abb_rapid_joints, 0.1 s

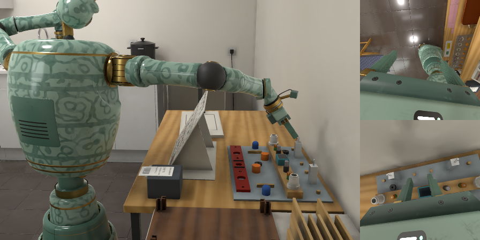R joints 88 99 -98 81 78 -63 -95, 334 -787 156, 20 -55 -81, -95 -32 -1, 37. L joints 146 60 -116 115 158 -118 91, 394 295 369, 0 0 -100, 0 -100 0, 110. Torso joints 329. Base. Camera -1058 -908 609, 88 37 -28, 38 -92 -2
T_ROB_R: MoveAbsJ [88.2,99.5,-98.5,80.9,77.5,-63.2,-94.8], vmax, fine, tool0;
T_ROB_R: g_MoveTo 37.3;
T_ROB_L: MoveAbsJ [145.7,60.4,-115.9,114.8,157.6,-118.4,90.7], vmax, fine, tool0;
T_ROB_L: g_MoveTo 110.0;
Set_torso [328.8];
Set_base [0.0,0.0,0.0];

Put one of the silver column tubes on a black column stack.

T_ROB_R: MoveAbsJ [89.0,99.9,-102.6,73.8,80.3,-55.6,-103.5], vmax, fine, tool0;
T_ROB_L: MoveAbsJ [145.2,60.4,-115.9,114.9,157.2,-118.1,90.6], vmax, fine, tool0;
Set_torso [330.5];
Set_base [-0.2,-0.1,0.0];
